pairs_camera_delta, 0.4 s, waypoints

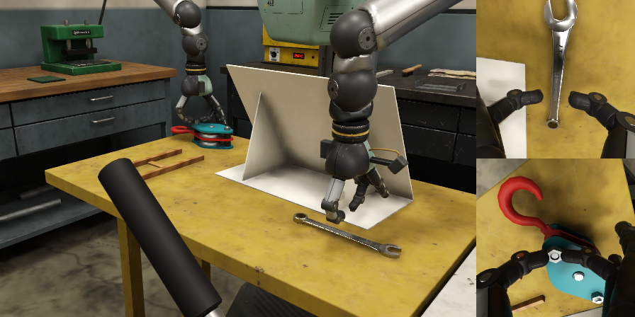R -124 -108 1395, -1 95 32, 92 -12 38, 12, tips 0 -17 128, 23 78 145, 0 13 130, -23 77 145. L 193 101 825, 5 92 38, -67 31 -67, 28, tips 0 24 129, 23 -100 131, 0 -22 131, -23 -103 129. Base. Camera 1263, 0 -95 -32

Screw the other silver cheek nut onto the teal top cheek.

R: position x=-1 y=+0 z=-1 rotation rx=+0.1 ry=+0.1 rz=+0.0 grip=+6 thumb thumb_x=+0 thumb_y=-4 thumb_z=+0 index index_x=+0 index_y=+0 index_z=+0 middle middle_x=+0 middle_y=+4 middle_z=+1 ring ring_x=+0 ring_y=+1 ring_z=+0 | L: position x=-1 y=+1 z=+1 grip=+1 thumb thumb_x=+0 thumb_y=+0 thumb_z=+0 index index_x=+0 index_y=-2 index_z=-2 middle middle_x=+0 middle_y=+0 middle_z=+0 ring ring_x=+0 ring_y=+0 ring_z=+0 | base forward=+0 left=+0 turn_left=+0.0
